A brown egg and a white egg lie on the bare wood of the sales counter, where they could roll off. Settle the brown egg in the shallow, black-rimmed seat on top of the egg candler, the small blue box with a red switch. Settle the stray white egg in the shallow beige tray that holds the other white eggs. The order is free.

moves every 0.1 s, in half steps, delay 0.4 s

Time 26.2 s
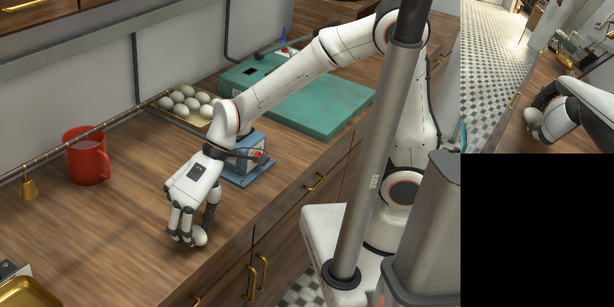C536 R490714468500600500435500424038t521537676i534595678m509596678r486560582l469558575e586584478

R505460522499508503500i499495499l500500499
R506458525500508500500
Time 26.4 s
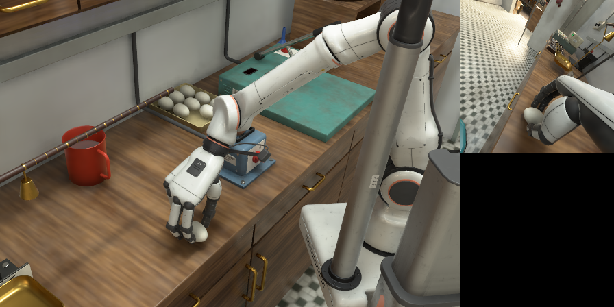C536 R490711469500600500434500425038t521537677i534595678m509596678r486560582l469558574e588583477

R511456532500508500500
R512456542499510503500
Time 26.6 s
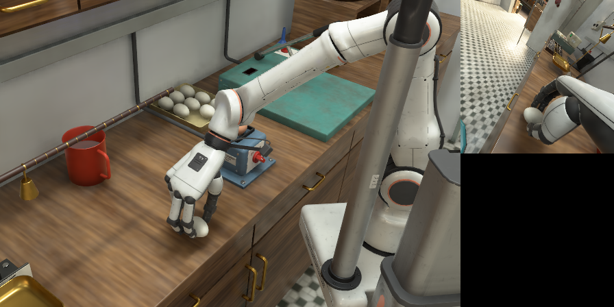C536 R491706470499600500432499426038t521537677i534595678m509596678r486560580l469559573e592582477

R514458550499510503500
R513462553500510500500
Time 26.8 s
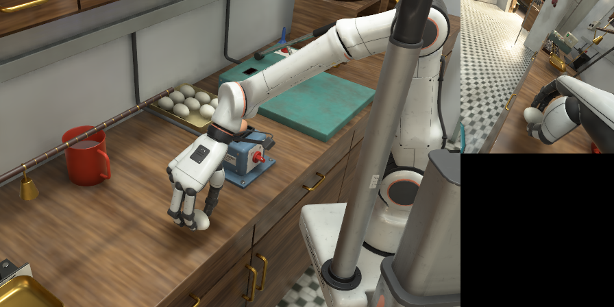C536 R491702473498600499430498428038t521537677i534595678m509596678r486560580l469559573e595582476

R512458561500510500500
R510456568498510501500
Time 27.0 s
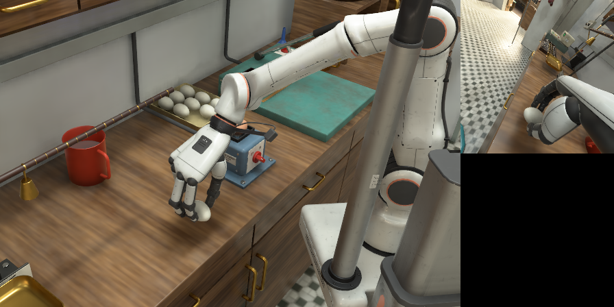C536 R492698476498600499428498430038t521537677i534595678m509596678r486561580l469559572e599581475

R510458577498512501500
R509462581500512500500
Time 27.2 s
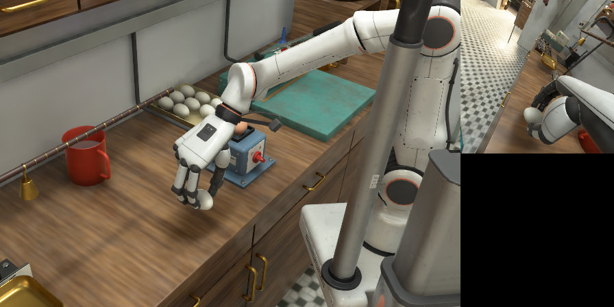C536 R494693483496600499425496434038t521537677i534595678m509596678r486561580l469559572e602581475

R509466585501512502500
R508472588501512502500
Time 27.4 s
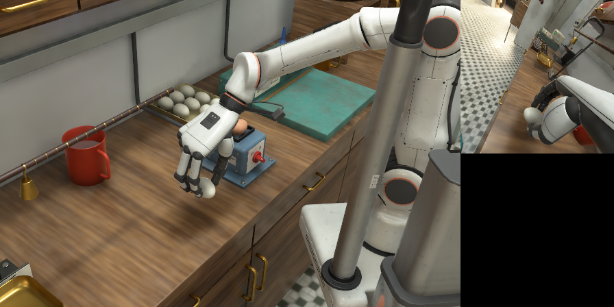C536 R495688491495600498422495437038t521537677i534595678m509596678r486561580l469559572e603581475

R506476597501512502500
R505480599500512500500
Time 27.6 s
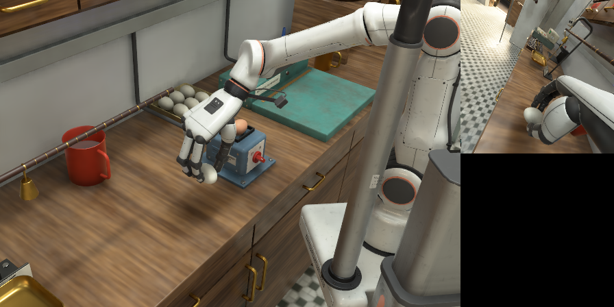C536 R496685497495600497420494440038t521537677i534595678m509596678r486561580l469559572e604581475

R502482602500514500500
R497486602501514502500
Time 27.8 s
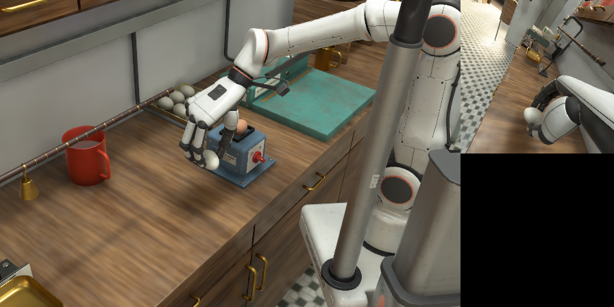C536 R497680509493600497417492445038t521537677i534595678m509596678r486561580l469559572e603581476

R497486606501512502500
R495486607501512502500
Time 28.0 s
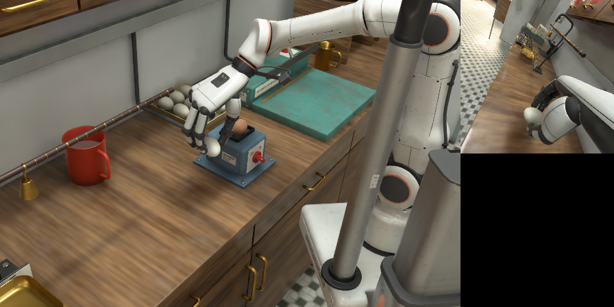C536 R497679517492600497415492448038t521537677i534595678m509596678r486561580l469559572e600581479

R492492606501514502500t502508498r499501499
R490500604501514504500
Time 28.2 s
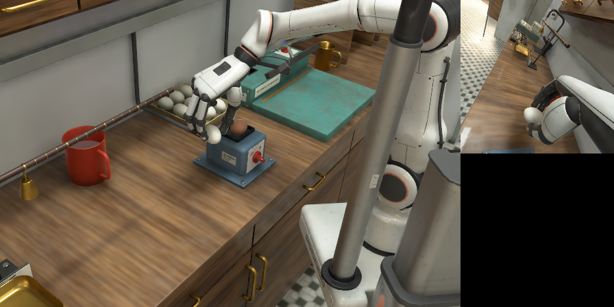C536 R497677531491600496412490454038t521537677i534595678m509596678r486561580l469559572e597582483

R489510596501512504500
R489514594501512504500
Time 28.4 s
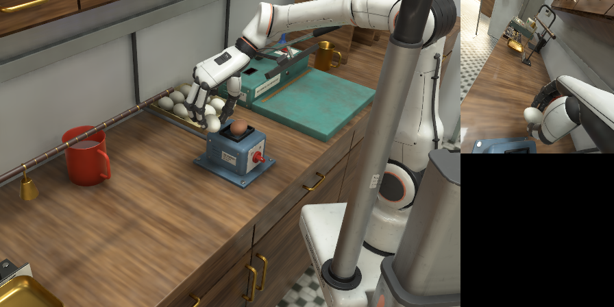C536 R496675543490599496410490457038t521537677i534595678m509596678r486561580l469559572e593583489

R487514590501514504500
R487512584501514504500
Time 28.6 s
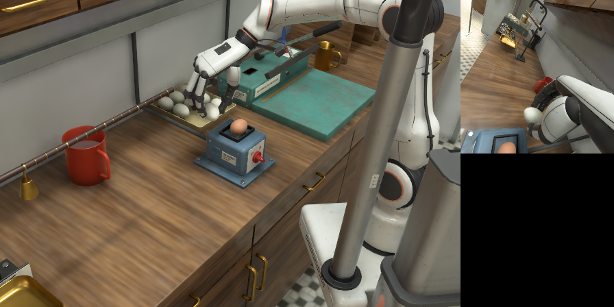C536 R495675552490599496408489461037t522537677i534595678m509596678r486561580l469559572e590586495

R487514576501512504500
R486518572501512504500
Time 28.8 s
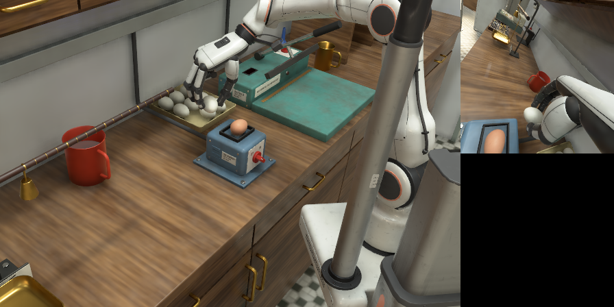C536 R493677565488599496407487466037t522537676i534595678m509596678r485561579l469559572e587588502

R486524568501512504500
R486526561503512503500
